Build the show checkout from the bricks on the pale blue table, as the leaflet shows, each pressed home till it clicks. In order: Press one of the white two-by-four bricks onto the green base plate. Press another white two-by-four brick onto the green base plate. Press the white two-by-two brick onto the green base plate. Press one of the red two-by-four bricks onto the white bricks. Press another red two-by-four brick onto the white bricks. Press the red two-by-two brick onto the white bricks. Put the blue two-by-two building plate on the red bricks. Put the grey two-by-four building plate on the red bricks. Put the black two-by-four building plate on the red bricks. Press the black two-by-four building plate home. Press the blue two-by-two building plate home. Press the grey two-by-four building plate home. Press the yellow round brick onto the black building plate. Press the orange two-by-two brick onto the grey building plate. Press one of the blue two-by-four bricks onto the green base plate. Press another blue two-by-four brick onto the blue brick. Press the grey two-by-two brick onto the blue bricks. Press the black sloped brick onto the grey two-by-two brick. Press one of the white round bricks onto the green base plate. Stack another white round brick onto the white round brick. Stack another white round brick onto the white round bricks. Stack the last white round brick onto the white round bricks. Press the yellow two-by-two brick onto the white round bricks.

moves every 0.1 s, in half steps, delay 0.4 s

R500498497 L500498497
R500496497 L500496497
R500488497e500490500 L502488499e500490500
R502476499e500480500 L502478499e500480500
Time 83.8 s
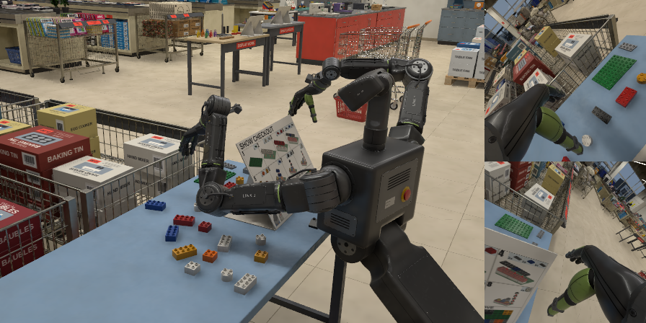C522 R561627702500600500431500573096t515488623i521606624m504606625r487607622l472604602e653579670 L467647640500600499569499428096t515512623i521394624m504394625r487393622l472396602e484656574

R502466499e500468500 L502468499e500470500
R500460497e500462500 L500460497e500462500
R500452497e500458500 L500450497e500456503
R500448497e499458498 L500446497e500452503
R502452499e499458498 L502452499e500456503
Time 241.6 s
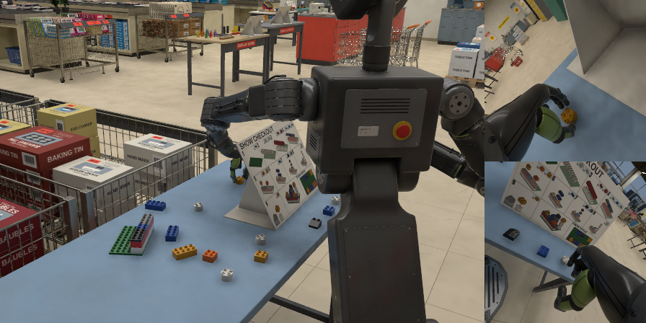C522 R603666624500600500422500563026t516518606i516576608m506543574r490540567l479539560e685637570 L502686688499600500428499431043t515481624i524423626m506423625r490460566l479461559e483601608

Lt501495498i499504498m500501499l500500499
Lt502483495i499509497m500504497r500500497l500500498
L499496496t503474490i498513495m500509494l501500497
L493476485t502480494i498511497m500507497r500500497
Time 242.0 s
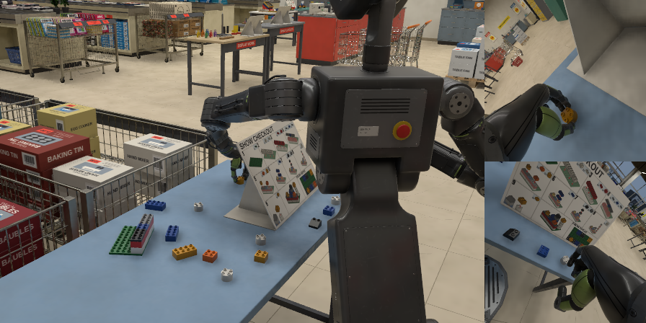C522 R603666624500600500422500563026t516518606i516576608m506543574r490540567l479539560e685637570 L502686688499600500428500431027t515474625i524433626m506433626r490460566l479461560e483601608

L483452468t502479494i498513497m500509497r500500497l501499497
L467432444500498500500t502478493i498514496m499510497r500500497
L458422426500496500500r500500497l500500498
L455424419500496500500t503475491i498516495m500511496r500500497l500500498
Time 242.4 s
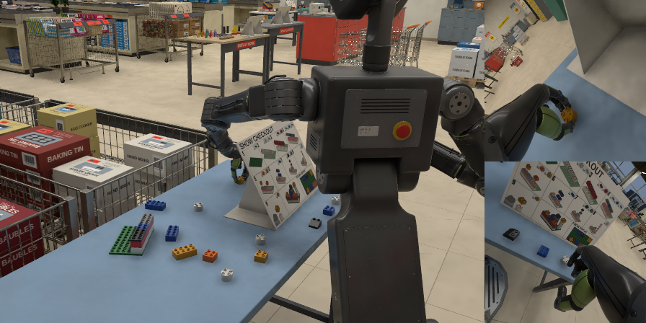C522 R603666624500600500422500563026t516518606i516576608m506543574r490540567l479539560e685637570 L502686688499600500428499431024t515472624i524433625m506433625r490460564l479461557e481599607

L460438422499496498500t504472490i498517495m500512495l500499498
L474478447t504471489m500513495r500499497l500499498
L486516473i497517495l500499498e492500486
L495522491498498501500t504474491i497515496m500511496e501506502
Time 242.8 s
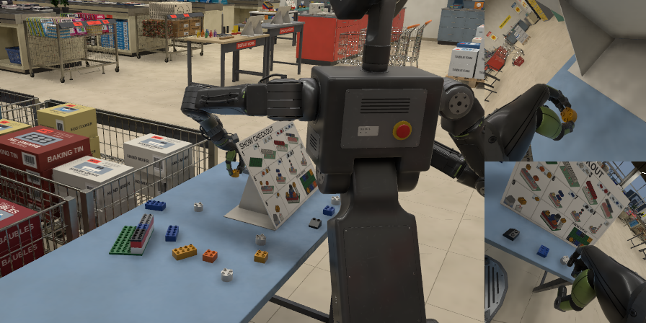C522 R603666624500600500422500563026t516518606i516576608m506543574r490540567l479539560e685637570 L494670674499600501430500429024t515472624i524433626m506434625r490460560l479460554e463585593

Lt503480493i497513496m500509497r500499499l500499499e501502502
L502498499500500500500l500499499
Lr499499499
Lt503479493r499499499
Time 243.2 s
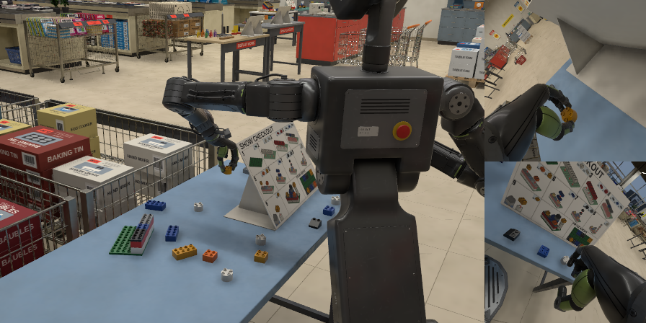C522 R603666624500600499422500563026t516518606i516576608m506543574r490540567l479539560e685637571 L490670666499600500431499428024t515472624i525433626m506434625r490459557l478459552e459583587

B500500501
B498504509
B495509524
B492515540
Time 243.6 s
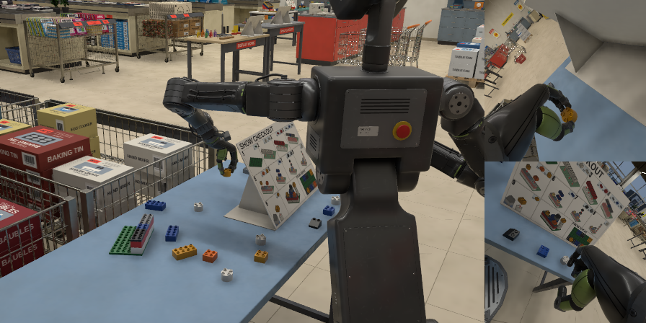C522 R603666624500600500422500563026t516518606i516576608m506543574r490540567l479539560e685637571 L490670666499600500431499428024t515473624i524434626m507434625r490458556l478458551e459583587

B489521554
B487525563
B485526568
B485525567
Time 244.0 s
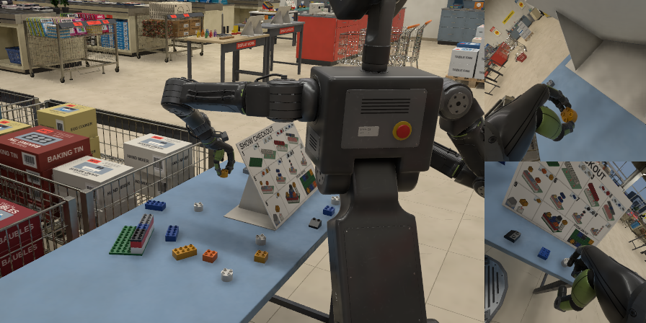C522 R598667624499600499419500559026t516518606i516576608m506543574r490540567l479539560e680637575 L483670661499600499434499425024t515473624i524434626m507434625r490458556l478458551e453583576

B487523561
B490519551
B493514537
B496507520
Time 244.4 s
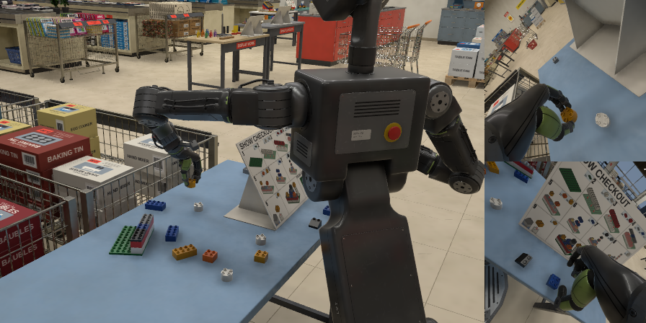C522 R572666617500600499410500543026t516518606i516576608m506543574r490540567l479539560e662637585 L452670631499600499450499413024t515473624i524434626m507434625r490458556l478458551e439583543

hold
hold
hold
Lt504478493m499508497r500499500
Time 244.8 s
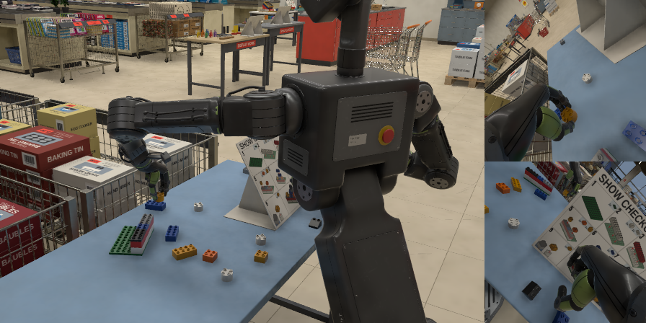C522 R555666610500600500405500530026t516518606i516576608m506543574r490540567l479539560e651637590 L434670607500600500462500407024t515473624i524434626m507434625r490458556l478458551e435583522

hold
hold
hold
hold
